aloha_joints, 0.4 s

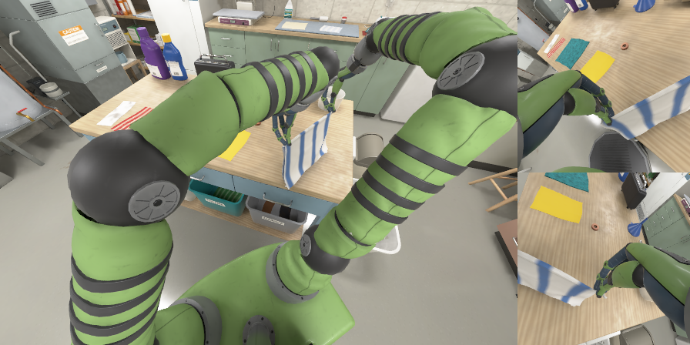R joints 28 2 -6 90 4 62 -56, 460 -576 208, -21 -6 -98, 94 28 -22, 0, tips 13 35 146, 24 42 143, 5 46 145. L joints -66 49 3 66 -34 83 90, 382 -316 208, -20 -6 -98, -94 -28 21, 0, tips 15 -34 146, 25 -43 144, 7 -45 145. Torso joints 403. Camera 38 -36 608, 54 -27 -80, -45 -89 0
[-1.150, 0.855, 0.046, 1.156, -0.599, 1.450, 1.574, 0.00, 0.015, -0.034, 0.146, 0.025, -0.043, 0.144, 0.007, -0.045, 0.145, 0.495, 0.028, -0.105, 1.570, 0.068, 1.087, -0.977, 0.00, 0.013, 0.035, 0.146, 0.024, 0.042, 0.143, 0.005, 0.046, 0.145, 0.403]

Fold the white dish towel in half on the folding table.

[-0.995, 0.904, 0.065, 1.163, -0.532, 1.349, 1.473, 0.00, 0.017, -0.062, 0.141, 0.019, -0.030, 0.137, 0.006, -0.033, 0.139, 0.446, 0.210, -0.040, 1.490, -0.104, 1.070, -0.786, 0.00, 0.017, 0.061, 0.142, 0.019, 0.029, 0.136, 0.005, 0.036, 0.139, 0.403]
